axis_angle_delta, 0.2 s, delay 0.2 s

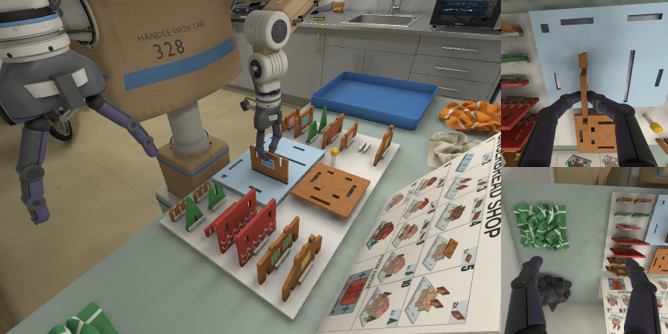R 333 -373 325, 0 0 -100, 0 100 0, 126, tips 0 -74 146, 0 74 147. L 300 29 107, 0 -2 -100, 0 100 -2, 1, tips 0 9 145, 0 -9 147. Base. Camera 654 -454 528, -52 60 -61, 78 62 -7

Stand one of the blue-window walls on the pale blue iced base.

right position: 0.0 0.0 0.0
left position: 0.0 0.2 -0.4; rotation: -0.77 0.20 0.60 0.8; gripper: 0.0; thumb: 0.0 -2.2 -1.2; index: 0.0 3.4 -2.2
